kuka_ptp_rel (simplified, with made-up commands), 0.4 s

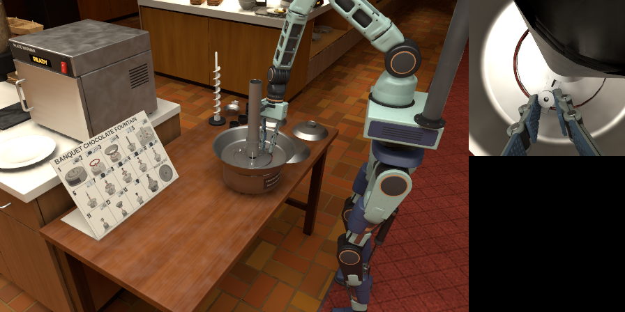R joints -2 47 -3 120 55 18 -134, 438 57 140, 4 22 -98, 99 -15 0, 23. Torso joints 453. Base. Camera 151 1313 923, 27 -80 -54, -95 -33 1

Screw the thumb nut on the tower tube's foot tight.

PTP_REL {A1 11.58, A2 -0.25, A3 14.68, A4 5.35, A5 20.77, A6 -15.87, A7 4.03}
GRIP(17.9)
